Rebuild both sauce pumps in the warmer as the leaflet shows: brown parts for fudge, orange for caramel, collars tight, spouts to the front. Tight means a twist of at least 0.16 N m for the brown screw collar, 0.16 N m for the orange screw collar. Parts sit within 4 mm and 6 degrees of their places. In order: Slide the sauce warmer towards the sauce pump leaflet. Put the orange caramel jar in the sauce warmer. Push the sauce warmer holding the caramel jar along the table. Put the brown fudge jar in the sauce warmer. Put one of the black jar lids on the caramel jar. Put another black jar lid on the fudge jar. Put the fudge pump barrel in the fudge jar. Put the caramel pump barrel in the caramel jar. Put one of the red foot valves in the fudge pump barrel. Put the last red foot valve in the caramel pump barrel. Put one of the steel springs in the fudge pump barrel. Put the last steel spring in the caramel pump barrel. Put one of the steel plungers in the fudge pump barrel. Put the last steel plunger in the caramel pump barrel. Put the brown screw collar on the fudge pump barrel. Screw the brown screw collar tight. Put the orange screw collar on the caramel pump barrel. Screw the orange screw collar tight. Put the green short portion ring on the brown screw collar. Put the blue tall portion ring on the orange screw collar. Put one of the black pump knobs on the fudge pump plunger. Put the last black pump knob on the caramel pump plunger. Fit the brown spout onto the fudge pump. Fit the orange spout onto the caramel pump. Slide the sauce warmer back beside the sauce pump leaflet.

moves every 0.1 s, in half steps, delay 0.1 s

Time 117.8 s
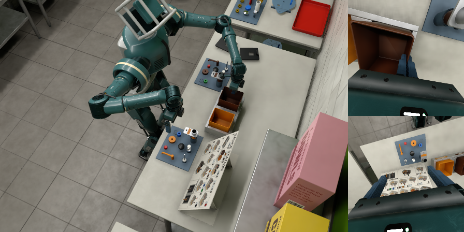C558 R488824442500600500540500592110e414775432 L575891529500600501541499591002e556824601

L500508500
L500508500
L500506500
L500506500
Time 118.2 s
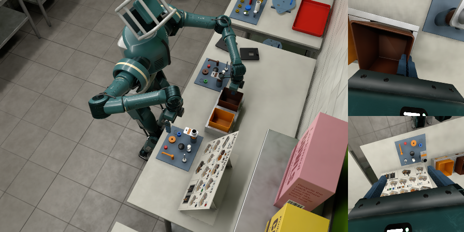C558 R488824442500600500540500592110e414775432 L575893529501600501541499591002e556825601

L500506500
L500506500500500500500
L500506500
L500508500
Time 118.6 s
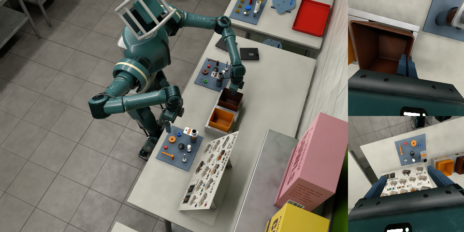C558 R488824442500600500540500592110e414775432 L575895529501600501541499591002e555825601

L500508500501500498500
L500506500
L501506498
L503508499
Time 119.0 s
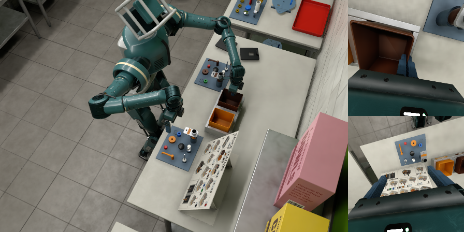C558 R488824442501600500540500592110e414775432 L575896529501600502541498591002e555826600

L502508501
L502508501
L500508500500500500500
L500508500499500502500
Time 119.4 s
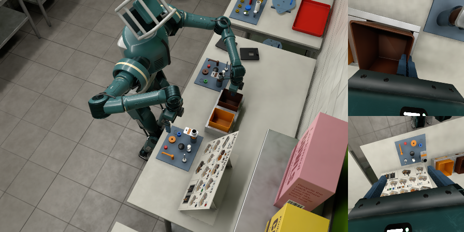C558 R488824442501600500540500592110e414775432 L575896529501600500541500591002e555826601

L499508502499500502500
hold
L499506502497500501500
L500500500500500500500
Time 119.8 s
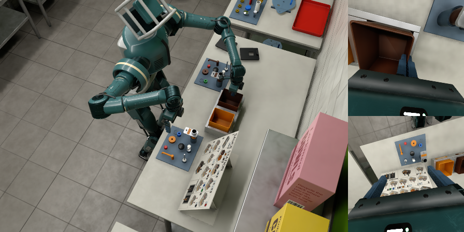C558 R488824442501600500540499592110e414775432 L575896529500600499541501591002e555827601

hold
hold
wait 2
L500500500500500500521
hold
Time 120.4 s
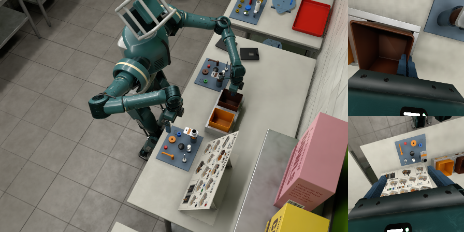C558 R488824442500600500540499592110e414775432 L575896529500600500541500591002e555826601

hold
hold
hold
hold
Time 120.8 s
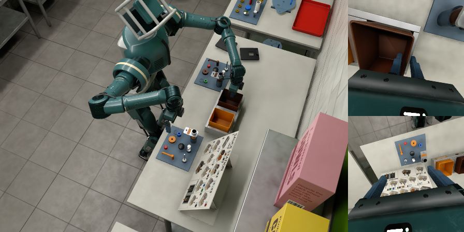C558 R488824442500600500540500592110e414775432 L575896529500600500541500591023e555826601

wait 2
L502486501500498500500
L504468502500494500539
L503444508501488503500
L501432516501482503500
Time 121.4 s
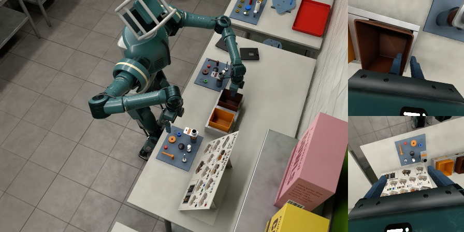C558 R488824442500600500540500592110e414775432 L575892530500600500537500593033e556823602

L501446525499474502500
L502472535500466504500
L506490541500464504500
L508496547499464502500
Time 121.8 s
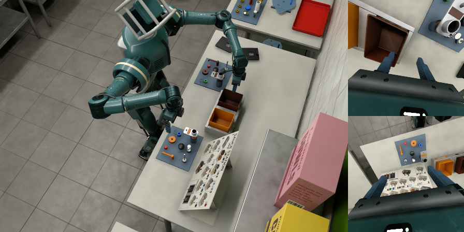C558 R488824442500600500540499592110e414775432 L575882536498600500516501599062e556820610

L507498548498464504500
L507498548500464504500
L508498551500464504500
L508498551498462504500
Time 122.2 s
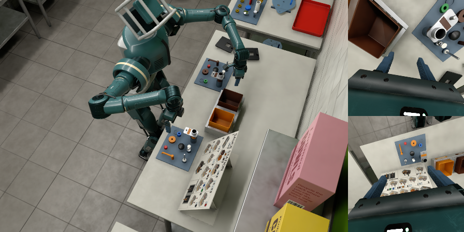C558 R488824442500600500540499592110e414775432 L577881547496600498489502599062e554820620

L509496549499462502500
L509496549501464503500
L509496549500464504500
L509496549498464504500
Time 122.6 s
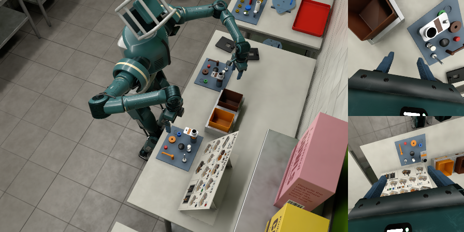C558 R488824442501600500540499592110e414775432 L579880558495600496461502592062e551819630

L506496550499464502500
L505498552501464503500
L506498550500464504500
L506498550498464504500
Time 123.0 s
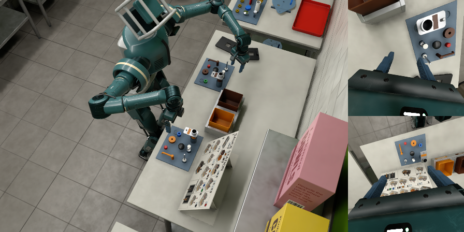C558 R488824442501600500540499592110e414775432 L581880569494600494437501577062e547819639

L506500550499464502500
L506502550499464502500
L504504549498462504500
L502506548496464503500
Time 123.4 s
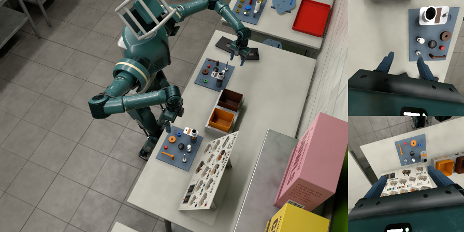C558 R488824442501600500540499592110e414775432 L582880580494599491418501557062e541819648

L501510547496464500500
L500514549496464498500
L500514549496464500500
L500514549494464499500
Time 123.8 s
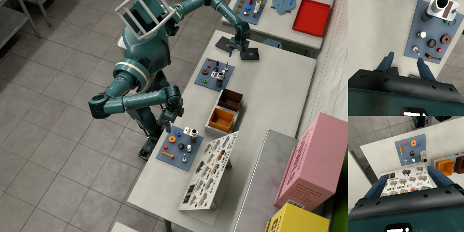C558 R488824442501600500540499592110e414775432 L582882591497599486405502531062e534818656

L500516549494464499500
L500518549496464500500
L498518548496462500500
L500516549496462500500
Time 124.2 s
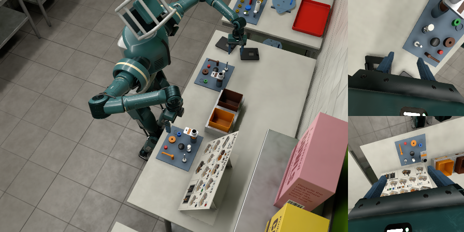C558 R488824442500600500540499592110e414775432 L582886602502598482400503503062e526817663

L501514547496464500500
L502516548496464498500
L502516548496464498500
L504516549494464499500
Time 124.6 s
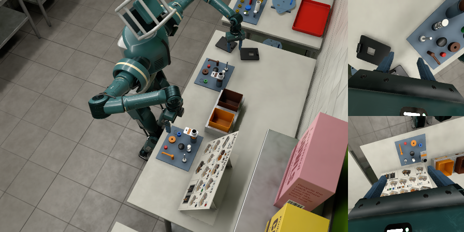C558 R488824442500600500540499592110e414775432 L582889613508598480403503475062e519816668

L502516548494464499500
L500516549496464500500
L497516550496464500500
L497516550496464500500
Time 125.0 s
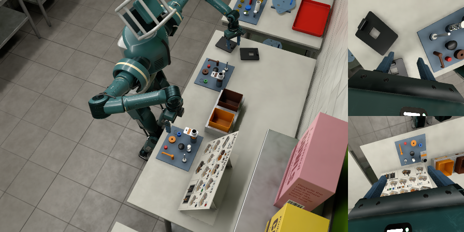C558 R488824442500600500540499592110e414775432 L582893624514597479414501449062e513813671

L498518548496464500500
L502522546496464498500
L508532547496464498500
L514540543497468496500
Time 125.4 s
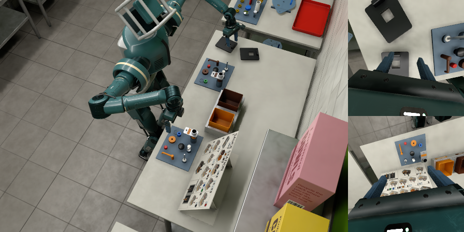C558 R488824442501600500540499592110e414775432 L582897634520596481431500427062e510812673

L513536531499476497500
L508524520498484499500
L504512509
hold
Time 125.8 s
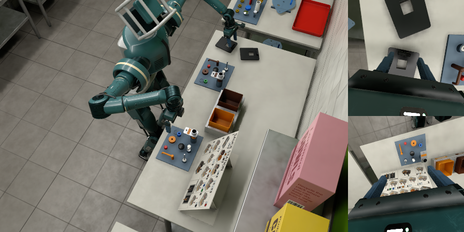C558 R488824442500600500540500592110e414775432 L585904640524595483444499417062e511813672

hold
hold
L500502500501500498493
L503506499
L503510499
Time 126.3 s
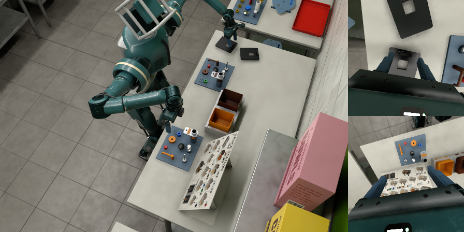C558 R488824442500600500540500592110e414775432 L585905640525595483444500417056e511813672

L504512497
L504512497
L503510499
L502510501
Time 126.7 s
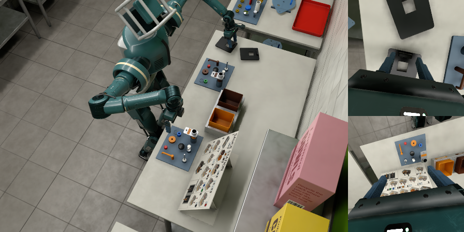C558 R488824442500600500540500592110e414775432 L586907640525595483444500417055e513814671

L503512499
L503512499502502501500
L501512498
L500510500
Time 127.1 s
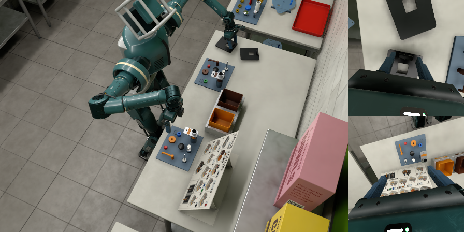C558 R488824442500600500540500592110e414775432 L586910640525595483443500418055e514815671

L500510500
L501512498
L501512498
hold
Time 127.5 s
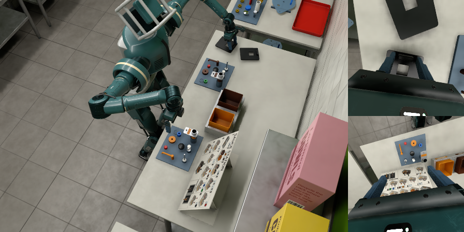C558 R488824442500600500540500592110e414775432 L586912640525596484443500418055e515816670

L500502500
hold
hold
L500502500501500498460
L500502500501500498460
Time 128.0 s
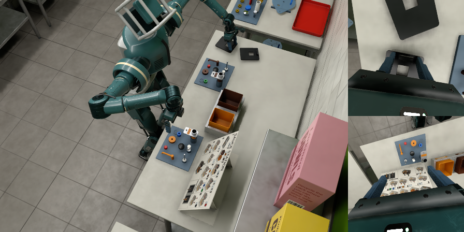C558 R488824442501600500540500592110e414775432 L586912639525595483443501418050e515816670

L499502502500500500460
L500502500500500500460
hold
hold
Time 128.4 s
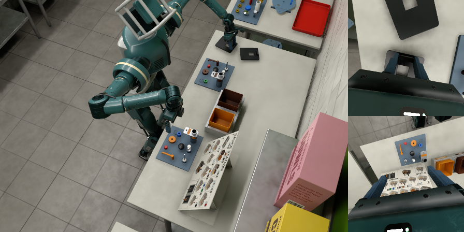C558 R488824442501600500540499592110e414775432 L586912640525595484443501418039e515816670

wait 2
L503488499
L504472496
L507446490
L507426481
L506426462499496502500
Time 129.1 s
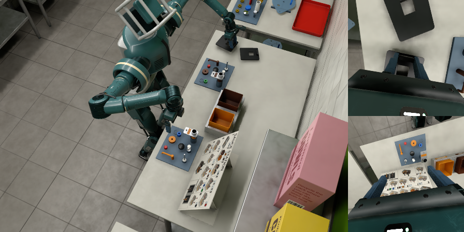C558 R488824442500600500540500592110e414775432 L587904638525595484443501418039e512814672

L507436443499492502500
L509448429500490500500
L511454420500490500500
L512456419500490500500
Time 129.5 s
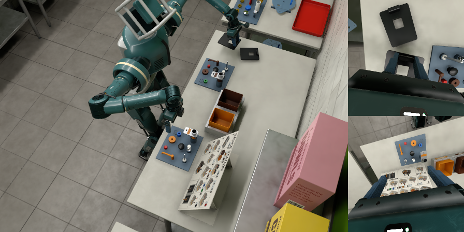C558 R488824442500600500540500592110e414775432 L589891625526595485449501414039e515814670

L510456418499488502500e541506476
L509458417499488502500
L507462416500490500500
L501470413500492500500e547506465
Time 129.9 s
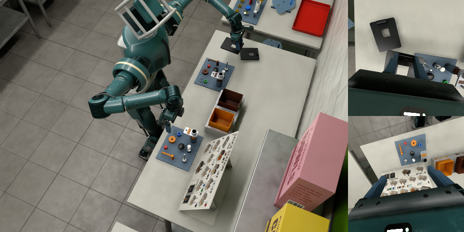C558 R488824442501600500540500592110e414774431 L591881607527596487456500410039e525816664

L497474409498492499500
L489482407
L484488407e549504451
L484492409
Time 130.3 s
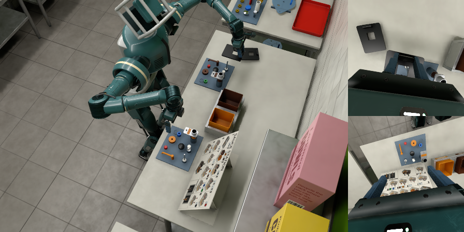C558 R488824442500600500540500592110e414774431 L590876586528595488460500408039e535817654

L484496411
L483500410
L482502408
L480500407e542504430
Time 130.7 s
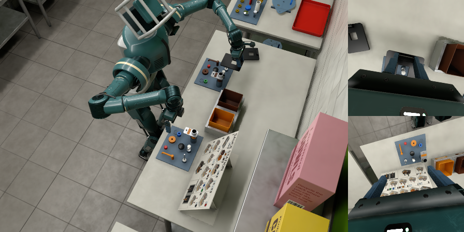C558 R488824442500600500540500592110e414774431 L586876566528595488460500408039e545820641

L479500409
L480500411
L481500410
L478500410
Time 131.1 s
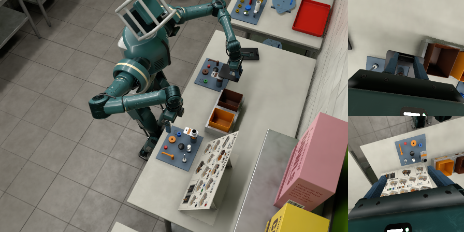C558 R488824442500600500540500592110e414775432 L582876546528595488460500408039e553821624

L476498411
L477498412
L478498410
L481500410e504496412
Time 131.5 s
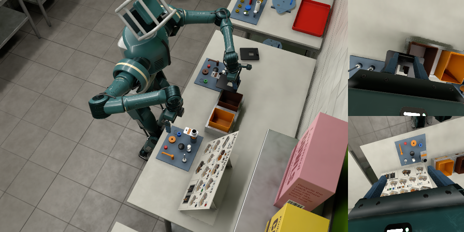C558 R488824442500600500540500592110e414775432 L577876527528595488460500408039e556822606

L482500408
L483500410
L482500412
L480500411
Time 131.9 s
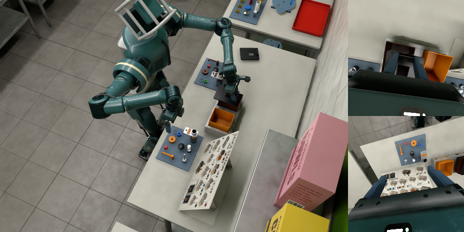C558 R488824442500600500540500592110e414775432 L572876506527595488460500408039e554822585

L480502411
L481510414
L482518421
L487518442
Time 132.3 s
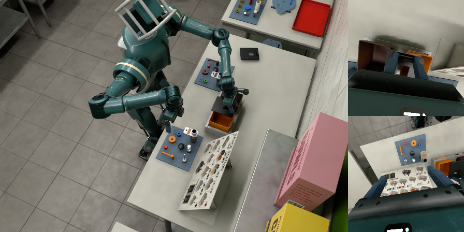C558 R488824442500600500540500592110e414775432 L568878487527595488460500408039e547823567

L491512464
L495506484
hold
hold
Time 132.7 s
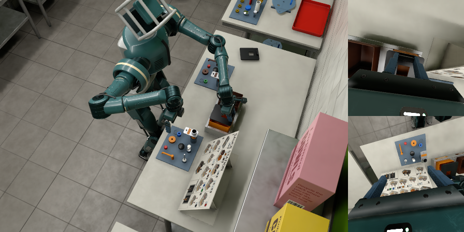C558 R488824442500600500540500592110e414775432 L566880480528595488460500408039e544823562

hold
L500500500
L499504497
L497508496
L498510499
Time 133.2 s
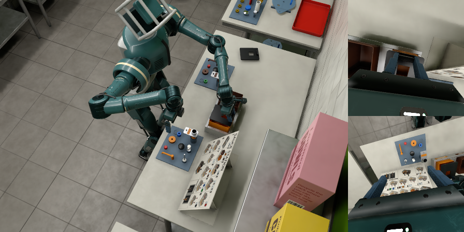C558 R488824442500600500540500592110e414775432 L566881480528595488460500408039e544824561

L500510500
L500510500
L499510502
L499510502
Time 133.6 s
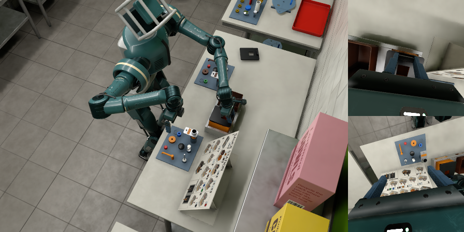C558 R488824442500600500540500592110e414775432 L566883480528595488460500408039e544825561

L500500500
hold
hold
hold
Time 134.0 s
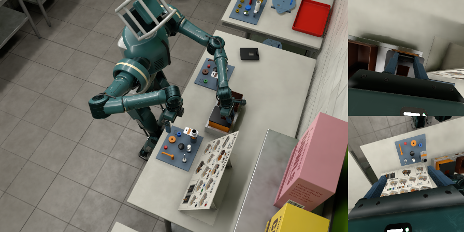C558 R488824442500600500540500592110e414775432 L566884480528595488460500408039e544825561

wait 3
L500500500
L500502500
L500506500
L500506500
